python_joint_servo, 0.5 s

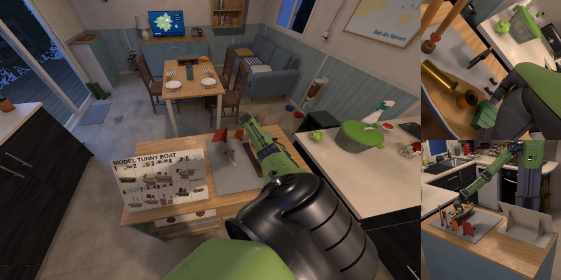R joints 25 42 48 -94 82, 372 -618 114, -24 11 -97, -39 -92 -1, 24, tips 16 19 124, 15 72 125, 7 45 63, -10 43 56. Torso joints 941. Base. Head -37 49. Camera 112 -47 794, 53 -39 -75, -60 -80 0
arm.servo_j([0.444, 0.731, 0.836, -1.634, 1.439])
arm.gripper.move(0.024)
arm.move_thumb(0.016, 0.019, 0.124)
arm.move_index(0.015, 0.072, 0.125)
arm.move_middle(0.007, 0.045, 0.063)
arm.move_ring(-0.010, 0.043, 0.056)
torso.move(0.941)
base.move(0.000, 0.000, 0.000)
head.move(-0.643, 0.852)

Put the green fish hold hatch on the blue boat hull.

arm.servo_j([0.443, 0.730, 0.835, -1.633, 1.439])
arm.gripper.move(0.038)
arm.move_thumb(0.015, 0.009, 0.124)
arm.move_index(0.015, 0.084, 0.125)
arm.move_middle(0.007, 0.044, 0.068)
arm.move_ring(-0.010, 0.042, 0.061)
head.move(-0.641, 0.853)
